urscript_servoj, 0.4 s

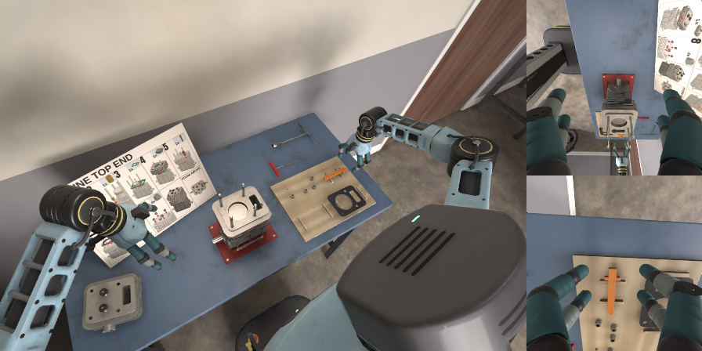R joints 87 67 -112 76 -84 67 3, 479 -468 70, -2 1 -100, -100 -7 1, 60, tips 18 -38 131, 19 38 131, -19 38 131, -19 -38 131. L joints 90 74 -74 114 -70 93 43, 416 255 304, 0 -31 -95, 100 1 -1, 112, tips 19 67 131, 19 -66 131, -19 -66 131, -19 66 131. Torso joints 728. Base. Camera 117 174 923, 45 -30 -84, -48 -88 6
servoj([1.5212, 1.1763, -1.9462, 1.3197, -1.4633, 1.1690, 0.0509]) # right
rq_move(119) # right
set_thumb([0.018, -0.038, 0.131]) # right
set_index([0.019, 0.038, 0.131]) # right
set_middle([-0.019, 0.038, 0.131]) # right
set_ring([-0.019, -0.038, 0.131]) # right
servoj([1.5641, 1.2958, -1.2868, 1.9875, -1.2220, 1.6164, 0.7522]) # left
rq_move(0) # left
set_thumb([0.019, 0.067, 0.131]) # left
set_index([0.019, -0.066, 0.131]) # left
set_middle([-0.019, -0.066, 0.131]) # left
set_ring([-0.019, 0.066, 0.131]) # left
set_torso([0.728])
set_base([0.000, 0.000, 0.0000])

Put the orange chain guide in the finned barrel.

servoj([1.4912, 1.1532, -1.9441, 1.2466, -1.4487, 1.1372, 0.0501]) # right
rq_move(118) # right
servoj([1.5642, 1.2950, -1.2870, 1.9869, -1.2213, 1.6169, 0.7524]) # left
rq_move(1) # left
set_base([0.000, 0.000, -0.0001])
